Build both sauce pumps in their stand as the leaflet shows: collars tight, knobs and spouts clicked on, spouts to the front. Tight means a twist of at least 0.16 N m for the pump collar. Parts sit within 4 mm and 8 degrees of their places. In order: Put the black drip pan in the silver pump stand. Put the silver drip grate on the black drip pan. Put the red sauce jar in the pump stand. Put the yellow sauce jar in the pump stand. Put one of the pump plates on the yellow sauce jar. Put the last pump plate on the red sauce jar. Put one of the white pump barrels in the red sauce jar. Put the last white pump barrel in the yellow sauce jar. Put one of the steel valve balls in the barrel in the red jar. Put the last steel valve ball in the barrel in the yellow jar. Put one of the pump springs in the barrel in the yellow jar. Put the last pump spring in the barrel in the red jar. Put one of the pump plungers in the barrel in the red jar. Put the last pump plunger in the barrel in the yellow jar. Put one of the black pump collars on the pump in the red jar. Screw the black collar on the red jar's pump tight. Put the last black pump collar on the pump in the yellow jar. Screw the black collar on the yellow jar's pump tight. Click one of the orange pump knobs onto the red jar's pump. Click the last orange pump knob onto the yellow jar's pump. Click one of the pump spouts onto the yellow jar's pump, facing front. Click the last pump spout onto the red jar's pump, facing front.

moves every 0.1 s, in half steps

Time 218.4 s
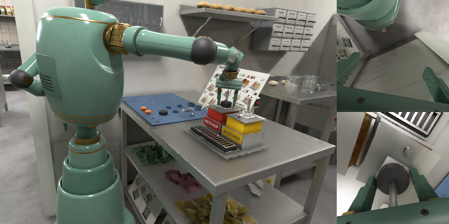C519 R568576502500600500404500527058e526512443 L364645565499600502402499518110e331557509

R500498500500390500500
R500498500498388500500
R498498500500388500500
R498500500500390500500e502496502
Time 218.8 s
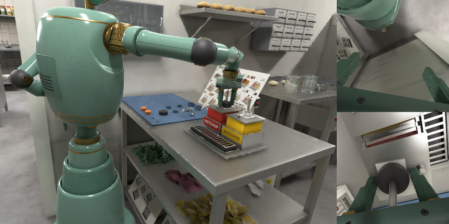C519 R568576502500600500414500449058e526513444 L364645565499600502402499518110e331557509

R500500500500390498500
R500498500500388498500
R500500500500388500500
R500500500500390500500
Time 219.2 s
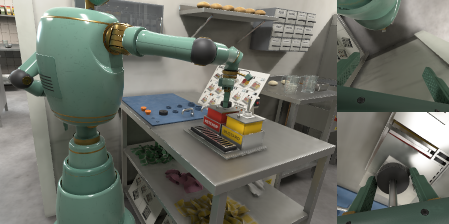C519 R568576502501600500477500403058e526513444 L364645565499600502402499518110e331557509

R500500500500390500500
R500498498500390500500
R500498500500388500500
R500500500500388500500
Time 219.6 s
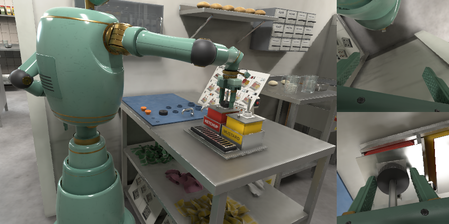C519 R568576502500600500545500411058e526514444 L364645565499600502402499518110e331557509

R500500500500388500500
R500498500500398500500
R498498500500434500500
hold
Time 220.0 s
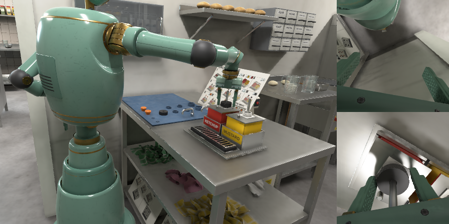C519 R567576502500600500595500469058e526514444 L364645565499600502402499518110e331557509

hold
R500500500500500500486
hold
hold
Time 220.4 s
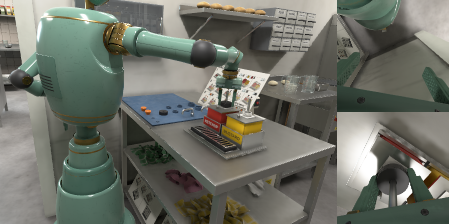C519 R568576502500600500596500471049e526514444 L364645565499600502402499518110e331557509

hold
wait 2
R500500500500544500500
R500500500500588500500e500494500
R500500500500608498500
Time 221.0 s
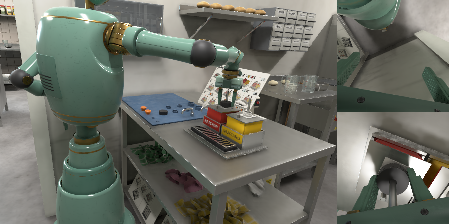C519 R568576502500600500582500443049e526514444 L364645565499600502402499518110e331557509

R500500500500608498500
R500500500500608500500
R500500500500608500500
R500500500500608498500
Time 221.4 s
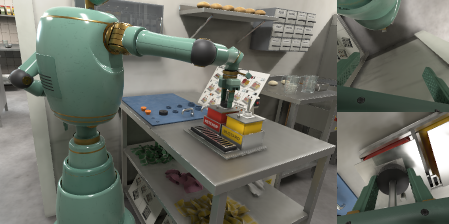C519 R568576502500600500518500402049e526513444 L364645565499600502402499518110e331557509

R498500500500608498500
R498502500500610500500
R500502502500610500500
R500502502500608500500e502492502
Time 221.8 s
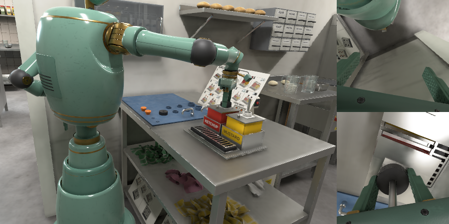C519 R568576502501600500451500413049e526513444 L364645565499600502402499518110e331557509

R500500502500608500500
R500500502500608500500
R498502502500608498500
R498502502500608498500
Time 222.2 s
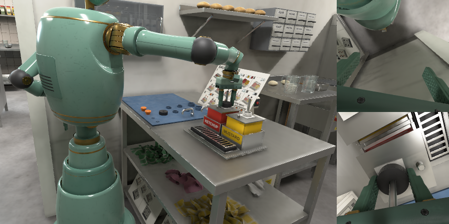C519 R568576502501600499402501482049e526512444 L364645565499600502402499518110e331557509

R500502502500608500500
R500502502500608500500
R500502500500608500500
R500502500500608500500
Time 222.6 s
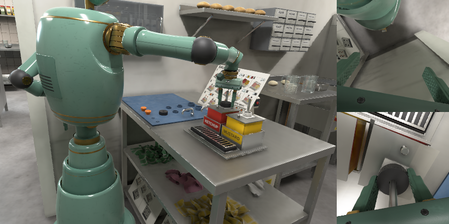C519 R568576502500600499418501557049e526512444 L364645565499600502402499518110e331557509

R500502500500610500500
R500502500500610500500
R500502500500608500500
R500502500500608500500
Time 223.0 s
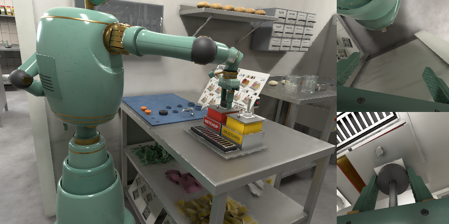C519 R568577502500600499483501599049e526512444 L364645565499600502402499518110e331557509

R500502500500604500500
R502500500500578500500e500494500
R502500498500548500500
R502500498500534500500
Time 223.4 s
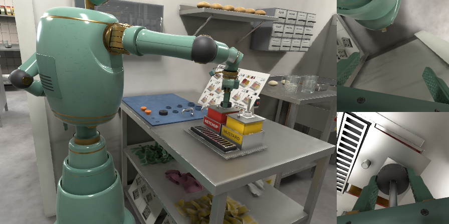C519 R567577502499600500539500592049e526511444 L364645565499600502402499518110e331557509

R500502498500532500500
R500502500500532500500
R500502500500532500500
R500502498500530500500
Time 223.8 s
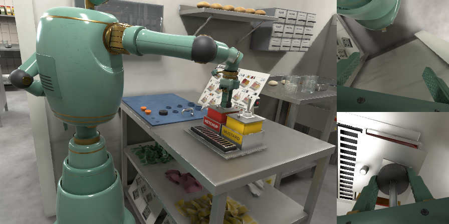C519 R567577502499600500560500580049e526511444 L364645565499600502402499518110e331557509

R500502498500530500500
R500500498500532500500
R500500498500532500500
R500500500500524500500
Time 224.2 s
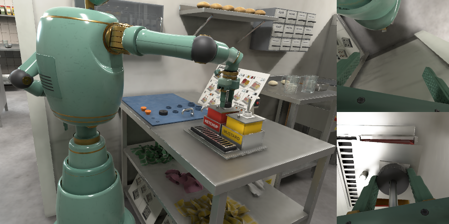C519 R567577502499600500576500565049e526511444 L364645565499600502402499518110e331557509

R500500500500516500500
R500500500500500500500
hold
hold
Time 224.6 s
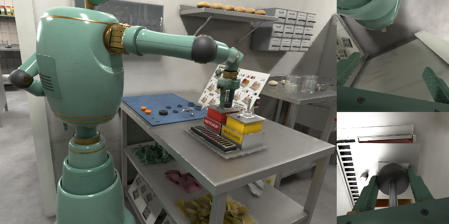C519 R567577502499600500578500562049e526511444 L364645565499600502402499518110e331557509

hold
hold
R500500500500516500500
R500500500500530500500
R500500500500524500500
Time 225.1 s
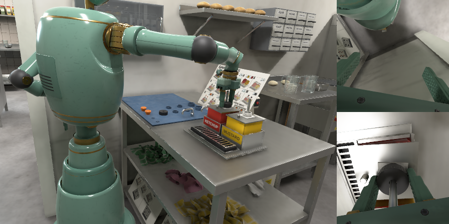C519 R567577502499600500584500554049e526511444 L364645565499600502402499518110e331557509

hold
hold
R500500500500492500500
R500500500500482500500
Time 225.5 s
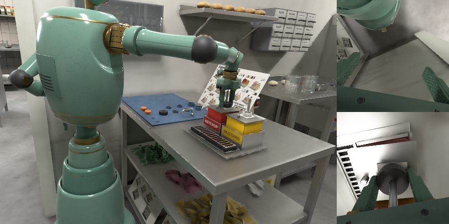C519 R567577502499600500585500553049e526511444 L364645565499600502402499518110e331557509

R500500500500476500500
R500500500500476500500
R500500500500484500500
hold
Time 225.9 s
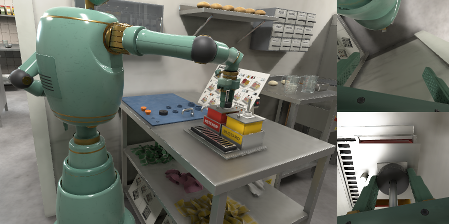C519 R568577502499600500576500565049e526511444 L364645565499600502402499518110e331557509

hold
R498500500500500500514
R498500500500500500511
hold
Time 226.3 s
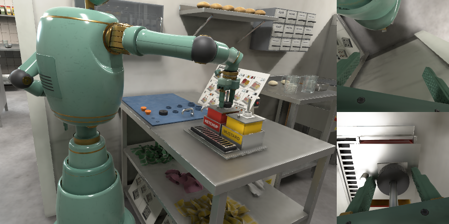C519 R567577502499600500576500565063e526511444 L364645565499600502402499518110e331557509

hold
hold
hold
hold
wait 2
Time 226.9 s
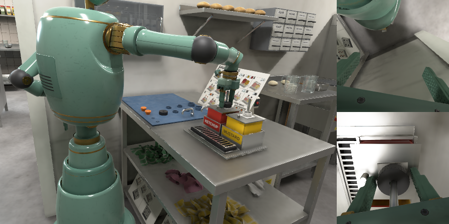C519 R567577502499600500576501565060e526511444 L364645565499600502402499518110e331557509

R500484500
R500470500
R487452509500498500500
R473446518500494500504
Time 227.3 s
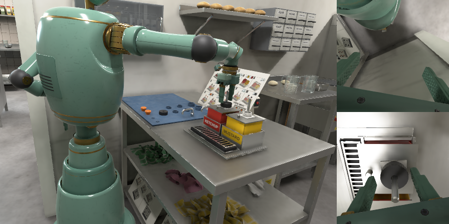C519 R566570503500600500575500566063e526510443 L364645565499600502402499518110e331557509

R466466524500482500500
R462496529500470500500
R452516535500464502500
R445524540500464502500
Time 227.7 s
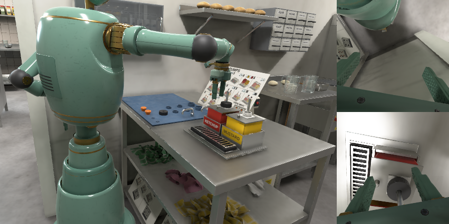C519 R557569509499600500560500580064e526510444 L364645565499600502402498518110e331557509

R439528544500462500500
R437528544500462500500
R437526546500464500500
R437526546500464500504
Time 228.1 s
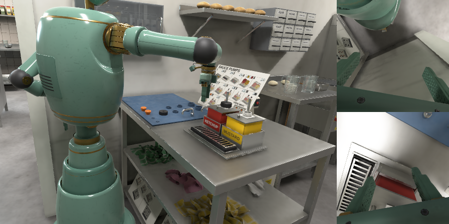C519 R544575519500600500536500593067e528512448 L364645565499600502402499518110e331557509

R439526546500464502500
R439526544500464502500
R437526544500462500500e513508539
R439526544502462500500e511512541
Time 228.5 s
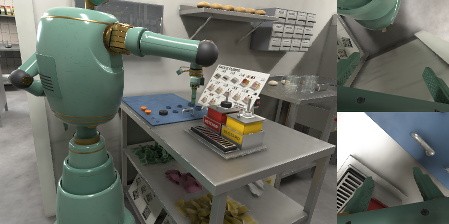C519 R532580527500600499513501599068e530515456 L364645565499600502402498518110e331557509

R441526544502464500500
R439528542500464500500
R439526544500464500500
R439526546500464502504
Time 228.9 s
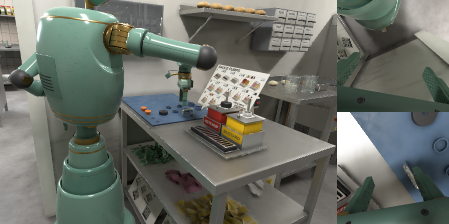C519 R518587537500600499483501599068e532519466 L364645565499600502402499518110e331557509

R439526546500464502500
R439528544500464500500
R439528542502462500500
R439526542502462500500
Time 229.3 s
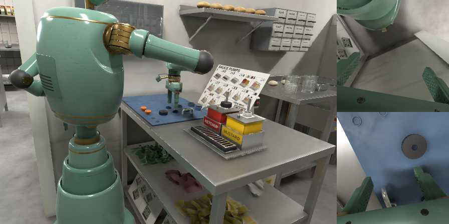C519 R507592545500600499460501592072e532525479 L364645565499600502402499518110e331557509

R441524542500466500500
R447522540500470500500
R460518531500476500500
R473512518502484500500
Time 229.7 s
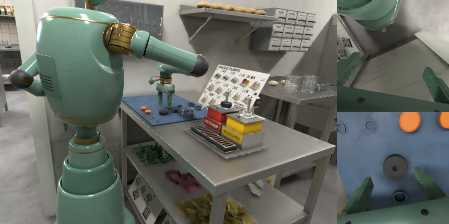C519 R496597554500600499440501580072e529530491 L364645565499600502402499518110e331557509

R487504509
hold
hold
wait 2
R500506498
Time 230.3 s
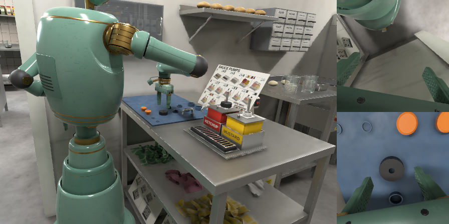C519 R495597555500600500439500579072e529531492 L364645565499600502402499518110e331557509

R502514500
R502526500498498500500
R504534500
R502536498
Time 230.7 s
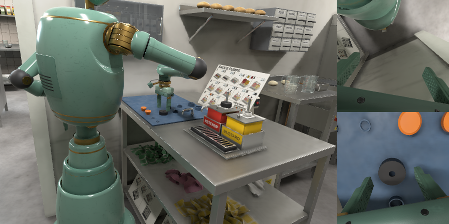C519 R495602555500600499438501578072e528533492 L364645565499600502402499518110e331557509

R502532498
R500524500
R500516500
hold
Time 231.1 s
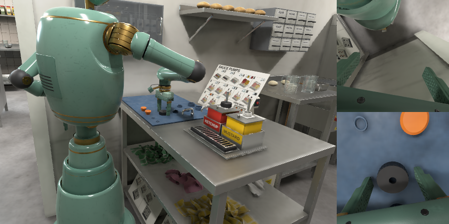C519 R496607554500600499438501578072e527536492 L364645565499600502402499518110e331557509

hold
hold
R500500500500500500460
R500500500500500500460
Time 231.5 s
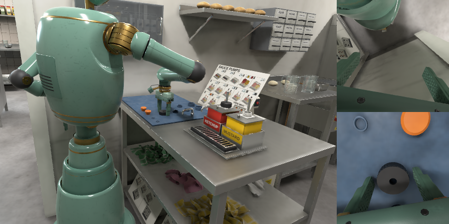C519 R496608554500600499438501578052e527536492 L364645565499600502402499518110e331557509

R498500500500500500460
R498500500500500500490
R500500500500500500490
R500498500500500500490
hold
hold
R500500500
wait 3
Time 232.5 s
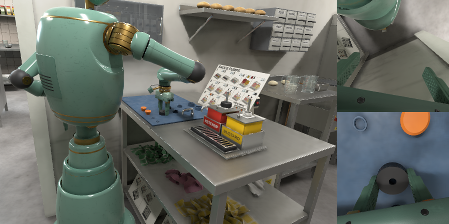C519 R495608554500600499438501578048e527537492 L364645565499600502402499518110e331557509

R500486500
R502470496
R513452481
R526440464
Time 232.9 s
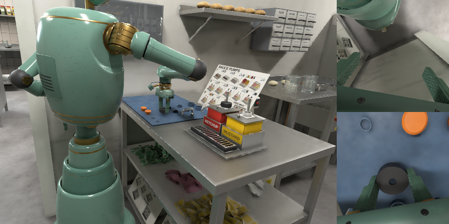C519 R496604554500600499438501578048e528533490 L364645565499600502402499518110e331557509

R540442441
R551452426
R559456418
R563454418
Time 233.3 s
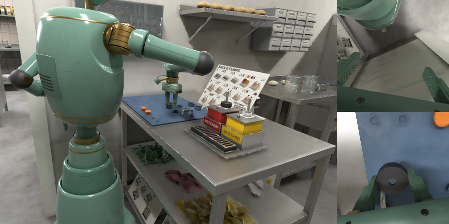C519 R505593541500600500438500578048e532524473 L364645565499600502402499518110e331557509

R565452419
R565454421
R565458423
R567460423
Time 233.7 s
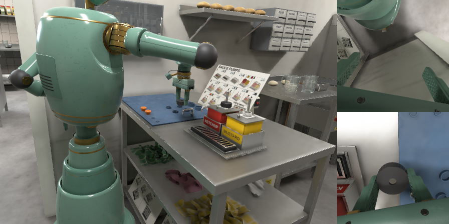C519 R520582523500600499438500578048e529516452 L364645565499600502402499518110e331557509

R571458427
R573456429
R575456431500502500500
R576458433
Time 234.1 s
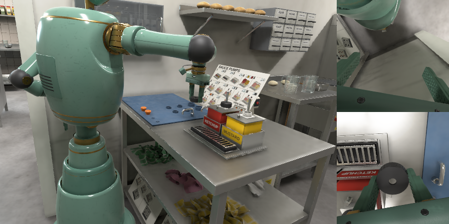C519 R535573508500600500438500579048e522510437 L364645565499600502402499518110e331557509

R576458435
R576456435
R578456437
R578456441
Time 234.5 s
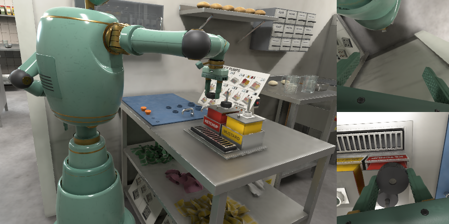C519 R549565496499600500438500579048e518507430 L364645565499600502402499518110e331557509

R579456447
R581456448
R585456450
R585460450
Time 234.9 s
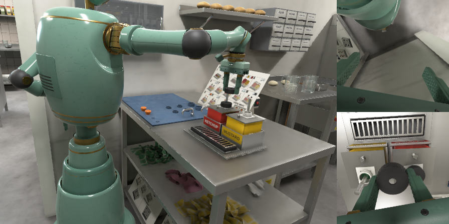C519 R566556484499600500438499579048e519506432 L364645565499600502402499518110e331557509

R581474454
R570490461
R545510477
R520522493
